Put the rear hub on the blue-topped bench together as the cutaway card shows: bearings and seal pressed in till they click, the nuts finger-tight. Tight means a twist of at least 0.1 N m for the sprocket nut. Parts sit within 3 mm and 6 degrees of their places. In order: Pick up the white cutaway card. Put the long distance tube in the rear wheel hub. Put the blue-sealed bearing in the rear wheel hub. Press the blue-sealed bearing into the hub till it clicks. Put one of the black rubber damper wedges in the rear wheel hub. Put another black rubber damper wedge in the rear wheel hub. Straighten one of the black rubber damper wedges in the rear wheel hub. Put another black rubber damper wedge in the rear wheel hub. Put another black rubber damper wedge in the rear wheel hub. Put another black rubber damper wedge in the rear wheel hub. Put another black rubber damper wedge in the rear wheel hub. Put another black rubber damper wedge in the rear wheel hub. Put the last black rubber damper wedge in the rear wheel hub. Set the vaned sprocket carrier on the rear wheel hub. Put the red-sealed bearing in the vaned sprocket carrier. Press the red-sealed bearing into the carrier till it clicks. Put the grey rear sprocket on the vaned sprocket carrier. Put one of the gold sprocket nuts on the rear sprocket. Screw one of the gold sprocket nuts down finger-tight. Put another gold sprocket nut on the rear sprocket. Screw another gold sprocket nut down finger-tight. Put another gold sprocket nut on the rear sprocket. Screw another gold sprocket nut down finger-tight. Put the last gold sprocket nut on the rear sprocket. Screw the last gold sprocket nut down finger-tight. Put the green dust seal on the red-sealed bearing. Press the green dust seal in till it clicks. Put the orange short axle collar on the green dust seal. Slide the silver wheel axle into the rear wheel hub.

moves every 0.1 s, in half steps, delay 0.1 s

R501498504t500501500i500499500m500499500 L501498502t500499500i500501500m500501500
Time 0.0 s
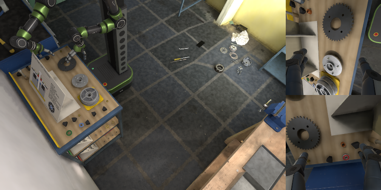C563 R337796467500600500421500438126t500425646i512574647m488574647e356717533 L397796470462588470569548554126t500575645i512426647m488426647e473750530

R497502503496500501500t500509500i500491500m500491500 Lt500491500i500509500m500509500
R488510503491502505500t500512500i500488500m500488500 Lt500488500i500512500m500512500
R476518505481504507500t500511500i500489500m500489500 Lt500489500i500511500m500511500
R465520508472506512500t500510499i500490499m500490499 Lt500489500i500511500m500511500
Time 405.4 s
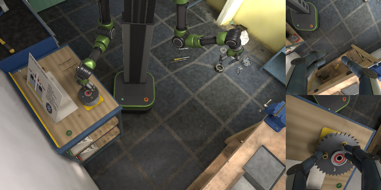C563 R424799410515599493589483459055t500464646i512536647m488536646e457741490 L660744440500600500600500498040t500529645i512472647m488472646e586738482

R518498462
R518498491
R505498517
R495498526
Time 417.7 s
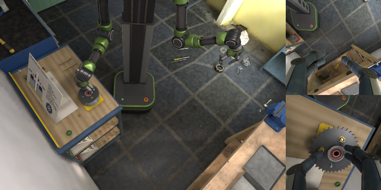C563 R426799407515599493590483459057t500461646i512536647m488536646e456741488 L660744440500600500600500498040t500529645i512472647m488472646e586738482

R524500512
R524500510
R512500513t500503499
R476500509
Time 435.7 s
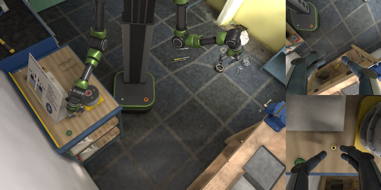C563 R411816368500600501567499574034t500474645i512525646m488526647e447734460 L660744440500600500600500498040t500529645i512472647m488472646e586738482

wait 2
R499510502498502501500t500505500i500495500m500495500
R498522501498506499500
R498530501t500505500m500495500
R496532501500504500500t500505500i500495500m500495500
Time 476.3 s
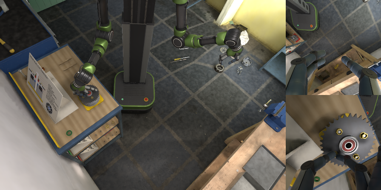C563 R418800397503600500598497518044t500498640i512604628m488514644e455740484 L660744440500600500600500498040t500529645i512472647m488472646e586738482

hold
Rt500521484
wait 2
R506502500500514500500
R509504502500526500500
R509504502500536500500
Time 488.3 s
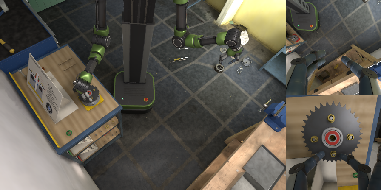C563 R420801396502600497568497427074t500471645i512604628m488522645e452738469 L660744440500600500600500498040t500529645i512472647m488472646e586738482

Rt500504500
Rt500499501m500499501
Rt500497501
Rt500496501
hold
R499502502500496500500t500498500
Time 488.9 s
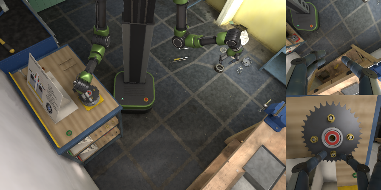C563 R420801396502600497568496427071t500474646i512604628m488521647e452738469 L660744440500600500600500498040t500529645i512472647m488472646e586738482

R499500502500478500500t500499500
R499496502499458498500t500501500
R497496503499444498500
R495496504500438500500
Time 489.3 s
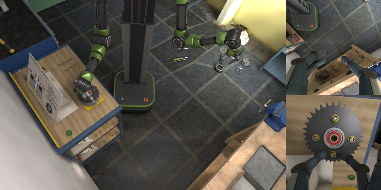C563 R420800396503600498581496442071t500474646i512604628m488521647e452738471 L660744440500600500600500498040t500529645i512472647m488472646e586738482

R497498503500438500500
R497500503500442500500
R497500503498460501500
R499502502498480501500
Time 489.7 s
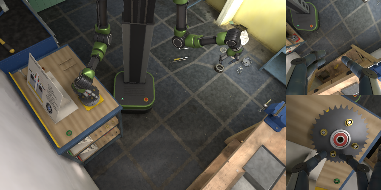C563 R420800397504600500596496473071t500474646i512604628m488521647e454739476 L660744440500600500600500498040t500529645i512472647m488472646e586738482

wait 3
R499500502500500500500
hold
hold
Rt500502500m500499500
Rt500515499m500485496
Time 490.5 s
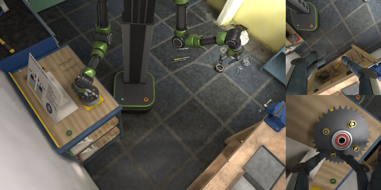C563 R420801397504600499597496476071t500474646i512604628m488521647e454740477 L660744440500600500600500498040t500529645i512472647m488472646e586738482

Rt500521495m500483494
Rt500521494m500483493
Rt500520492m500484492
Rt500521488m500484491
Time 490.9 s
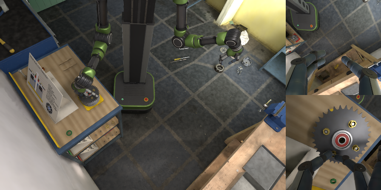C563 R420800397504600499597496476049t500490643i512604628m488509643e454740477 L660744440500600500600500498040t500529645i512472647m488472646e586738482

Rt500522486
hold
hold
Rm500482491
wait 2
R504502501500512500500
R504504501500526500500
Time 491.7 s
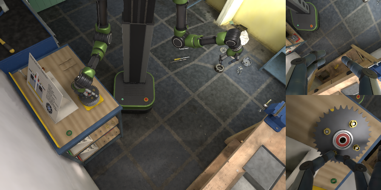C563 R419800397504600499597496475046t500494641i512604628m488511643e454740477 L660744440500600500600500498040t500529645i512472647m488472646e586738482

R504504501500536500500
R504504499500538500500
R506504498500540500500
R506504498499538498500
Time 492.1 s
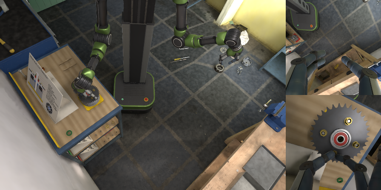C563 R419800397503600498590497456045t500495641i512604628m488511643e453739473 L660744440500600500600500498040t500529645i512472647m488472646e586738482

R504504499499526498500
hold
R504504499502504499500
hold
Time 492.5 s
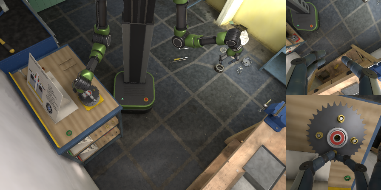C563 R420800397503600498582496444045t500495641i512604628m488511643e452738472 L660744440500600500600500498040t500529645i512472647m488472646e586738482

hold
R504504499499514498500
R504504499499526498500
R504504499500524500500
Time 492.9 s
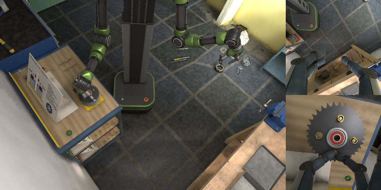C563 R420800396503600498580496440045t500495641i512604628m488511643e452738470 L660744440500600500600500498040t500529645i512472647m488472646e586738482

hold
hold
hold
R504506501499512498500
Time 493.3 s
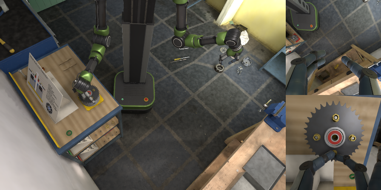C563 R420800396502600498575497433045t500495641i512604628m488511643e452738470 L660744440500600500600500498040t500529645i512472647m488472646e586738482

R504506501499522498500
R504506501499520498500
hold
R504506501502504499500
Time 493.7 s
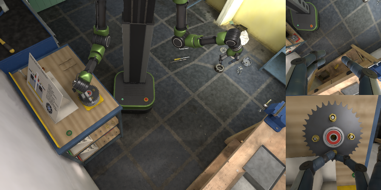C563 R420800396502600497568496427045t500495641i512604628m488511643e451738469 L660744440500600500600500498040t500529645i512472647m488472646e586738482

hold
hold
Rt500504496m500501498
Rt500490498m500508498
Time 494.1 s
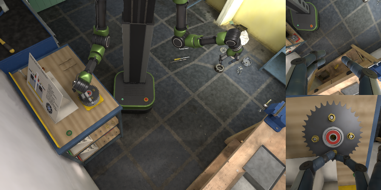C563 R420800396502600497567497426046t500495641i512604628m488511643e451738468 L660744440500600500600500498040t500529645i512472647m488472646e586738482

Rt500492497
Rt500491497m500508498
Rt500488499m500509501
Rt500487503m500505502
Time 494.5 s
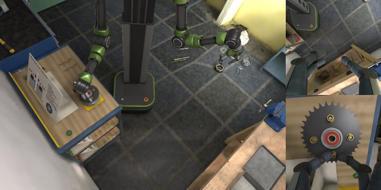C563 R421801396502600498567497426058t500486637i512604628m488519640e451738468 L660744440500600500600500499040t500529645i512472647m488472646e586738482

R497498503t500491506m500500503
Rt500497506m500497503
Rt500499505m500497503
Rt500499503m500500503
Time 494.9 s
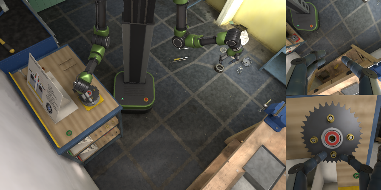C563 R420801396502600498567497426069t500476643i512604628m488521644e451738468 L660744440500600500600500498040t500529645i512472647m488472646e586738482

hold
Rt500499501
hold
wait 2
R501494502
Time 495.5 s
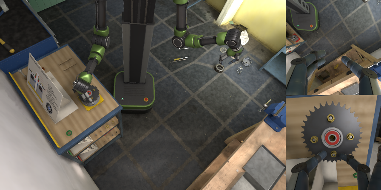C563 R420801396502600498567497426071t500474645i512604628m488522646e451738468 L660744440500600500600500498040t500529645i512472647m488472646e586738482

R501484502
R500476500
R499472502
R499480502
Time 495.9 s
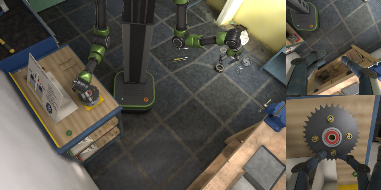C563 R420797396502600498567497426071t500474645i512604628m488522646e451738468 L660744440500600500600500498040t500529645i512472647m488472646e586738482

hold
hold
hold
R501482502494492502500t500491500i500471517m500512500
R501460502488484503500i500458518
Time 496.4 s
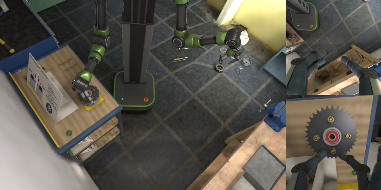C563 R420796396502600498567497426071t500474645i512604628m488522646e451738468 L660744440500600500600500498040t500529645i512472647m488472646e586738482

R501426502488468508500
R498398501489456511500i500478505m500504500
R497372490496446514500i500485501
R493360477501444512500i500486501
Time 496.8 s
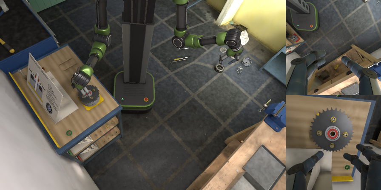C563 R420785396499600491579495438065t500466645i512563646m488533646e453739474 L660744440500600500600500498040t500529645i512472647m488472646e586738482

R485360452509446510500i500488500
R477372427514448506500i500488500
R467396399517450501500i500488500
R461426378516450500500i500488500
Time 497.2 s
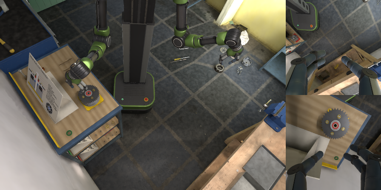C563 R418761389496600494595502468058t500466645i512548647m488533646e452737465 L660744440500600500600500498040t500529645i512472647m488472646e586738482

R456460365511444501500i500493500
R457490361504440505500t500505499i500499500m500497500
R458526366498436507500t500501500i500497500m500500501
R461558376495436505500t500502500m500499500
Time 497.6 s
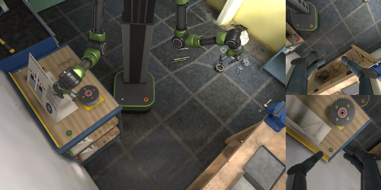C563 R410753362495600501600505506051t500467645i512538647m488532646e447725441 L660744440500600500600500498040t500529645i512472647m488472646e586738482

R469594399495436505500t500498500i500495500m500501500
R475622420495436505500t500498500m500501500
R483642447493438506500
R491650467493442504500
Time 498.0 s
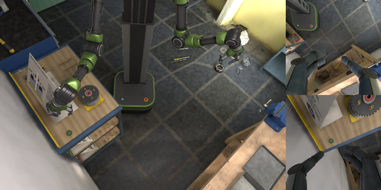C563 R405766345492600499592507539050t500467645i512535647m488532647e445722437 L660744440500600500600500498040t500529645i512472647m488472646e586738482

R496644487492448502500
R499632498492454502500
R501606504494464502500
R502578506494476502500
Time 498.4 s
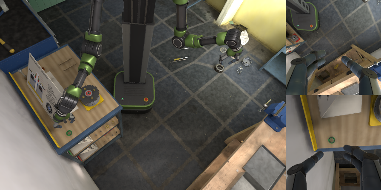C563 R403793340491599493571511569050t500466645i512534647m488533647e443723439 L660744440500600500600500498040t500529645i512472647m488472646e586738482

R502544506496486499500
hold
hold
hold
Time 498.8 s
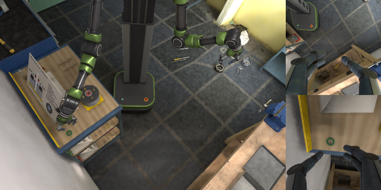C563 R404801341492599491565512575050t500466645i512534647m488533647e442723439 L660744440500600500600500498040t500529645i512472647m488472646e586738482

hold
hold
R501500502 L499500502
R501508502e498506494 L499508502e499510498
R499524502e498522494 L499524502e501526498
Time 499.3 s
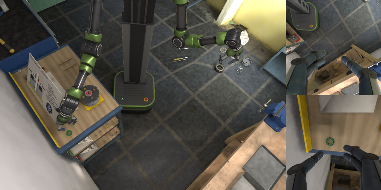C563 R404801341492599490565512575050t500466645i512534647m488533647e442723439 L660744440500600500600500498040t500529645i512472647m488472646e586739482

R499544502e498538494 L499544502e500542500
R499558502e498544492 L499558502e496552501
R501558502e500546492 L501560502e496552501
R501554502e500546494 L501554502e498550501
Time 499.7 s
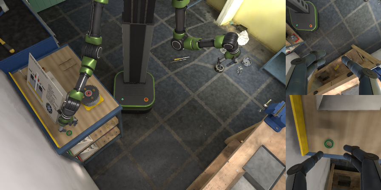C563 R404811341492599491565512575050t500466645i512534647m488533647e442731438 L660753440500600500600500498040t500529645i512472647m488472646e585747483

R501548502e499546496 L499550502e500550500
R499540502e500550500 L499540502e505548496
R499524502e501542502 L499524502e507538494
hold
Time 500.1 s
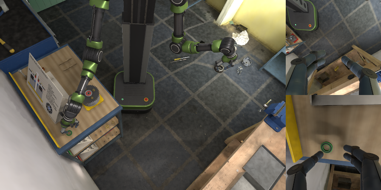C563 R404818341492599491565512575050t500466645i512534647m488533647e442737438 L660761440500600500600500498040t500529645i512472647m488472646e585753483

hold
hold
hold
hold
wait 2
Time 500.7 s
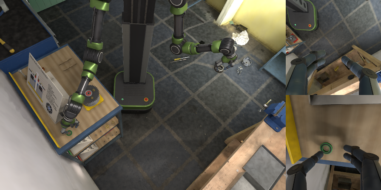C563 R404819341492599491565512575050t500466645i512534647m488533647e442740439 L660761440500600500600500498040t500529645i512472647m488472646e586756482

hold
hold
hold
hold
hold
R501498504
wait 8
Rt500477500i500489501m500489501
